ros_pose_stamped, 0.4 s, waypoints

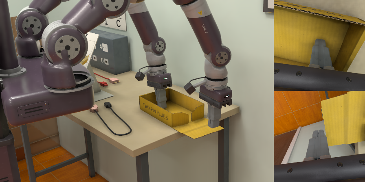R 481 -233 845, -1 7 -100, -8 99 7, 0. L 456 53 814, 1 -13 -99, -8 99 -13, 0. Base. Camera -191 -1170 1374, 39 86 -34, 90 -43 -7
right_pose: {position: {x: 0.4813, y: -0.2333, z: 0.8453}, orientation: {x: 0.042, y: -0.998, z: -0.036, w: 0.002}}
right_gripper: {position: 0.0000}
left_pose: {position: {x: 0.4562, y: 0.0530, z: 0.8137}, orientation: {x: -0.040, y: 0.997, z: -0.067, w: 0.004}}
left_gripper: {position: 0.0000}
base: {forward: 0.0000, left: 0.0000, turn_left: 0.000}

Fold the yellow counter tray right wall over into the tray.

right_pose: {position: {x: 0.4825, y: -0.2341, z: 0.8131}, orientation: {x: 0.042, y: -0.994, z: -0.100, w: 0.004}}
left_pose: {position: {x: 0.4557, y: 0.0530, z: 0.8024}, orientation: {x: -0.041, y: 0.997, z: -0.068, w: 0.003}}
base: {forward: 0.0000, left: 0.0001, turn_left: 0.000}
